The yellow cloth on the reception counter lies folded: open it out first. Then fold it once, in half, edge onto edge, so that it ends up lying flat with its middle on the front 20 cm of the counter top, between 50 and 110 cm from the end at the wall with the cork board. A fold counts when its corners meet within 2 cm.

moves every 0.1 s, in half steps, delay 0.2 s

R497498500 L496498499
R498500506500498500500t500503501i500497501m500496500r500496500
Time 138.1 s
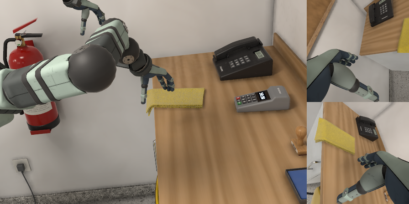C530 R489636500500600500568500573080t513490603i518589604m503590605r489590602e465575416 L438607573499600500432500427081t513510603i518411604m503411605r489410602e355540554

R504504515500494500500t500505501i500495501m500495500r500495500
R511510532500486500500m500495500r500495500 L497500500
R522514552500476500500t500502500m500498500r500497500
R527520566500470500500t500510502i500494501m500496500
R532524573501468498500t500501500i500499500m500499500
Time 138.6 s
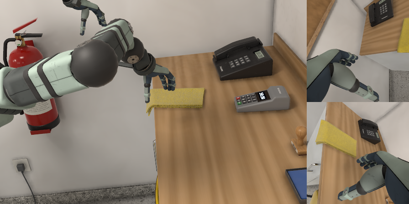C530 R492638507500600500560500580077t513495604i518584605m503585605r490584602e467572422 L438607573499600500432500427081t513510603i518411604m503411605r489410602e355540554

R532524576501468498500m500499500
R532522576500466500500
R530522572500468500500
R528522568501470498500
R521516554501476498500
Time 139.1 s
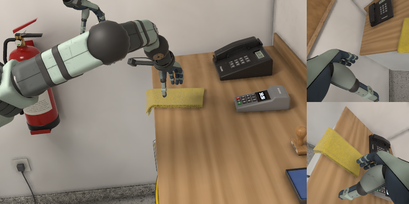C530 R502645527500600499533501594074t513496604i518583605m503583605r490584602e471571443 L438607573499600500432500427081t513510603i518411604m503411605r489410602e355540554

R512510535501484498500
R505504518501492498500
hold
hold
hold
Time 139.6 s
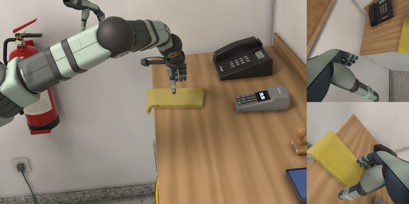C530 R505648536501600500520500598074t513496604i518583605m503583605r490584602e472573453 L438607573499600500432500427081t513510603i518411604m503411605r489410602e355539554

R497498500
hold
hold
R496496499
hold
hold
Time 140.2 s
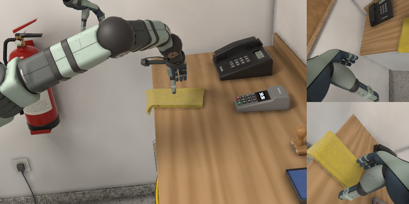C530 R505648536501600500520500598074t513496604i518583605m503583605r490584602e472573453 L438607573499600500432500427081t513510603i518411604m503411605r489410602e355539554

R497498500
R497504508
R496514519
R494528540
R495538555
R495544560
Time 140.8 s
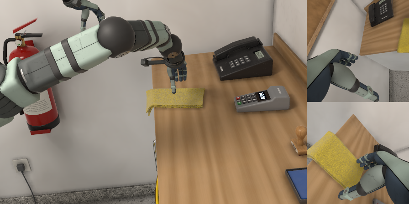C530 R505650539501600500520500598074t513496604i518583605m503583605r490584602e472575458 L438607573499600500432500427081t513510603i518411604m503411605r489410602e355539554

R494542554500500500500
R494534540
R494526525
R495524514
R497524508
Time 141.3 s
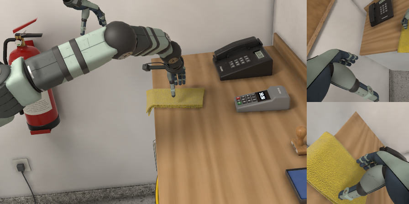C530 R504661553500600499520501598074t513496604i518583605m503583605r490584602e471583472 L438607573499600500432500427081t513510603i518411604m503411605r489410602e355539554

R498522503
R497520500
R498510499
R497502498
hold
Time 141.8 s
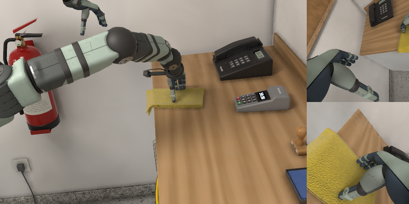C530 R504667554500600500520500598074t513496604i518583605m503583605r490584602e471587474 L438607573499600500432500427081t513510603i518411604m503411605r489410602e355539554

hold
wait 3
R497502500
R497506500
R497506498
R497504498
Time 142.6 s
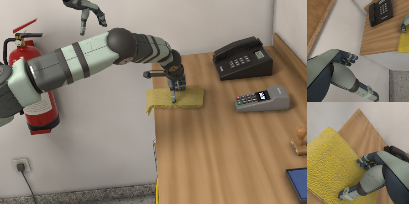C530 R504668554500600500520500598074t513496604i518583605m503583605r490584602e471587474 L438607573499600500432500427081t513510603i518411604m503411605r489410602e355539554

Rm500501500
hold
R500502497
R512504496499502502500
R529504491500504500500
R542504475500510500500
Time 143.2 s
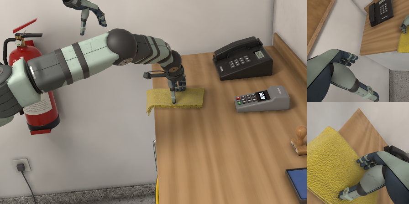C530 R505668554500600500521500598075t513496604i518583605m504583605r490584602e471588474 L438607573499600500432500427081t513510603i518411604m503411605r489410602e355540554

R550504457498518499500e510518482
R537504443497526500500e512504462
R523504433500534500500t499500500
R508504425500538500500
R502502421497540500500t499499500m499499501
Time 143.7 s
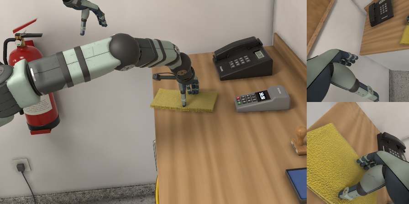C530 R515668544500600501538499592075t513496605i518583605m504584605r490584602e474588466 L438607573499600500432500427081t513510603i518411604m503411605r489410602e355540554

R497502417497540500500
R494504418498538499500
R490504420500538500500
R486504419499540502500t499498500
R486504419497540500500m500498500
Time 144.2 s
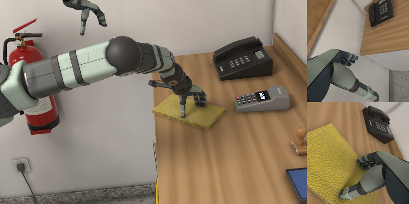C530 R515668523501600501568499573074t513496605i518583605m503584606r490584602e475584448 L438607573499600500432500427081t513510603i518411604m503411605r489410602e355540554

R487502420497538500500
R489502419499538502500t500499500i500499500m500499500r500499500
R490504420499540502500t500507501i500495501m500499500r500495500e494510452
R492504421497540500500t501515502i500491501m500497500
R492502421497538500500t500517501i500490501m500496500r500496500
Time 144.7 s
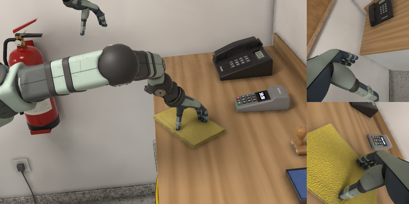C530 R513668505500600501588499548074t512496605i518582605m503583605r490583602e474583437 L438607573499600500432500427081t513510603i518411604m503411605r489410602e355540554

R491502418498536499500t500511500r500497500
R492504414498534499500t499502499i500498500r500497500
R493504409499530502500t499496499m500499500r500496500 L498498499
R493504412499528502500m500499500r500496500
R492504431498522499500t498495499i500500499r500496500
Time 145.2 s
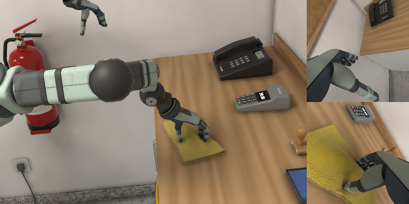C530 R512668482500600501599500514054t514510606i518574606m504579605r490576602e471587421 L438607573499600500432500427081t513510603i518411604m503411605r489410602e355540554

R494502452498514499500t498496499
R496504475499508502500r500498500
Rm500498500r500497500
R495502497i500499500
Rr500497500
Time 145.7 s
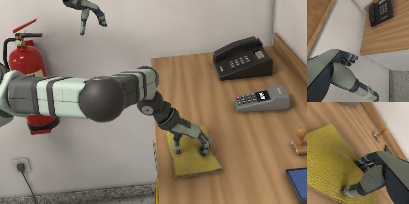C530 R512668471500600501600500502059t513504605i518574605m504577605r490572602e468590414 L438607573499600500432500427081t513510603i518411604m503411605r489410602e355540554

hold
R497500498
R497490498
R495478497
R485458487500498500500
R476446478500496500500t500498500i500503500m500501500r500507500
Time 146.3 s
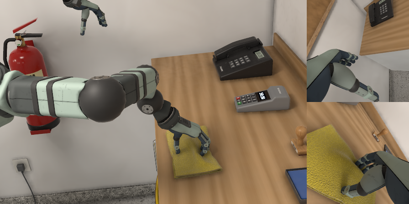C530 R511666471500600500600500502058t513504605i518574605m504576605r490570602e467590413 L438607573499600500432500427081t513510603i518411604m503411605r489410602e355540554

R471460472499494502500t500494500i500506500m500504500r500511500
R470482469499492502500t500492500i500509500m500507500r500513500
R470492469499490502500
R469494471499490504500
R464494468499488504500t500503500i500495500m500495500r500496500e467530460
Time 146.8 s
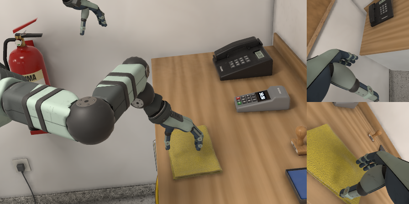C530 R505658463499600500600501508072t512497605i518582605m504582605r490583602e461599402 L438607573499600500432500427081t513510603i518411604m503411605r489410602e355540554

R458494459499488504500t500507500i500491500m500491500r500491500e456518455
R454492448498488503500t500510500i500488500m500488500r500489500e446512448
R464490458499490502500t500510500i500489500m500489500r500489500e454510461
R476494476499492502500t500510500i500489500m500489500r500489500e471506475
R490496490t500510500i500495500m500495500r500490500
